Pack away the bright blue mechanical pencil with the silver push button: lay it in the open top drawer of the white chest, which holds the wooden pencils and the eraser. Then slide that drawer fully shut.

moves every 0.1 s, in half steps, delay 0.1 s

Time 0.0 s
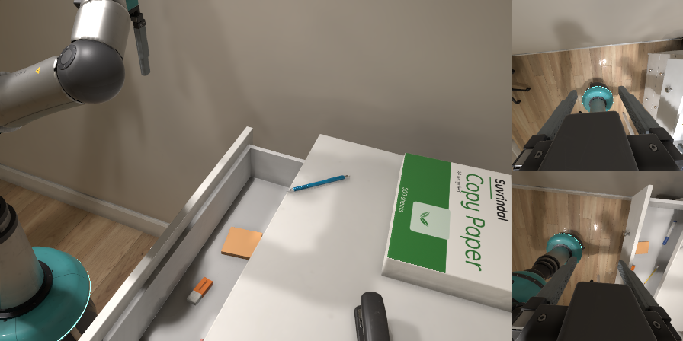C541 R437613454500600500591500459080e443581393 L395606533500600500592500460080e344576500

hold
R506502497500502500500
R515504493502504498496e501508492
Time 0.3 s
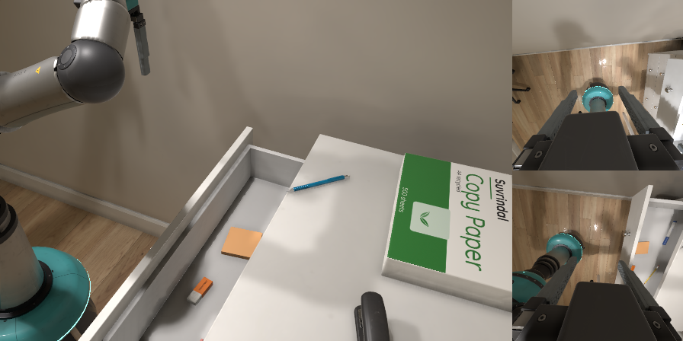C541 R437613453500600500591500459080e443581392 L395605533500600500592500460080e344576500

R528508489502508498500e501514486
R540512485504510497497e503522481
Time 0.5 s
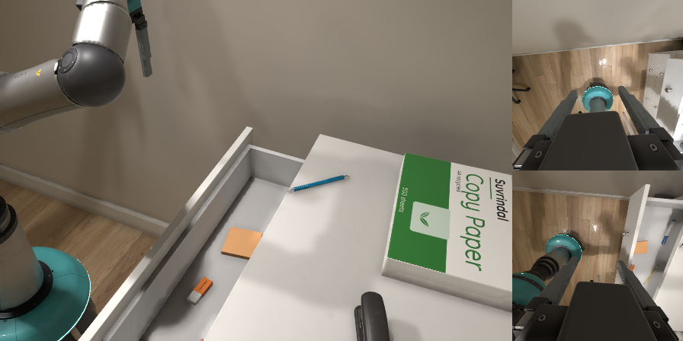C541 R440614452501600501590499456076e444583391 L395605533500600500592500460080e344576500

R554518482503512495500e502528477
R564520480505516493497e498526476
